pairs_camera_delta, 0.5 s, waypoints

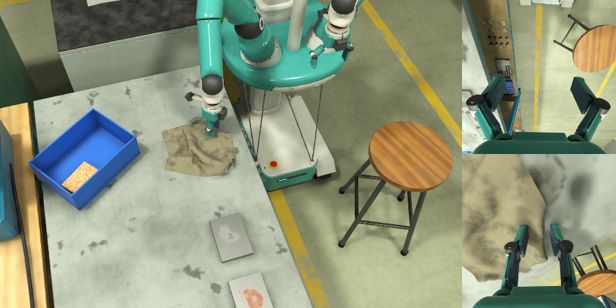R -62 -89 1678, -1 56 83, 47 -73 50, 34. L 306 -287 1484, -1 56 83, 96 -24 17, 96. Camera 2222, 1 -56 -83

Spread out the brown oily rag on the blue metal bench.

R: position x=+0 y=+0 z=+3 rotation rx=+0.6 ry=+0.4 rz=-0.1 grip=-13 | L: position x=+0 y=+0 z=+0
